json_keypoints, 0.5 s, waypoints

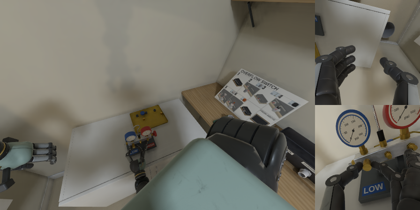R 423 -111 85, 95 -32 0, -31 -90 -30, 15, tips 0 -18 144, 23 81 144, 0 15 147, -23 84 143. L 501 213 318, 19 -4 -98, 19 98 0, 52, tips 0 36 145, 23 -34 147, 0 -34 147, -23 -34 147. Base. Head -40 46. Camera 115 -50 758, 53 -45 -72, -64 -77 0
{"right": {"points": [309.0, -72.6, 85.3, 428.0, -95.4, 90.5, 417.2, -127.1, 80.2], "thumb": [0.0, -18.0, 144.4], "index": [23.0, 81.2, 143.8], "middle": [0.0, 14.7, 146.7], "ring": [-23.0, 84.3, 143.0]}, "left": {"points": [478.7, 217.3, 436.0, 508.1, 248.1, 318.2, 494.1, 177.4, 318.3], "thumb": [0.0, 35.9, 144.8], "index": [23.0, -33.6, 147.0], "middle": [0.0, -33.9, 146.6], "ring": [-23.0, -33.8, 146.6]}, "base": [0.0, 0.0, 0.000], "head": [-0.695, 0.798]}

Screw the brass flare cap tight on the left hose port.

{"right": {"points": [309.3, -72.7, 86.9, 427.9, -96.8, 70.7, 418.0, -126.1, 102.8], "thumb": [0.0, -22.8, 144.4], "index": [23.0, 86.4, 140.9], "middle": [0.0, 19.8, 146.8], "ring": [-23.0, 87.8, 140.7]}, "left": {"points": [478.5, 217.0, 436.0, 508.0, 248.0, 318.2, 494.0, 177.2, 318.2], "thumb": [0.0, 35.5, 145.1], "index": [23.0, -33.8, 147.0], "middle": [0.0, -34.3, 146.4]}, "head": [-0.693, 0.798]}
